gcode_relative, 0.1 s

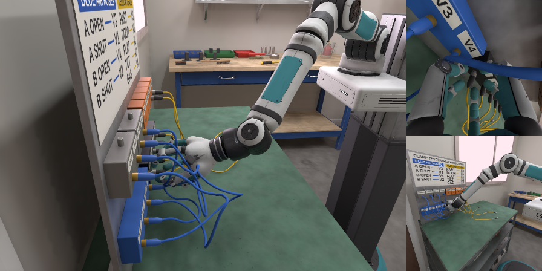R 746 426 135, 89 -12 -44, -4 -98 17, 44, tips 0 -33 146, 29 -9 146, 17 23 146, -17 23 147, -28 -9 146. Base. Camera 638 1001 520, 1 -90 -45, -100 -1 1

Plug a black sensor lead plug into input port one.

G91 G1 X-0.1 Y-0.9 Z-2.5 A0.0 B0.0 C0.0 S37.6
M100 (thumb) 0.0 4.7 -0.1
M100 (index) -1.8 -0.4 0.0
M100 (middle) -1.8 -1.8 0.0
M100 (ring) 1.9 -1.8 0.0
M100 (little) 3.5 0.4 0.1
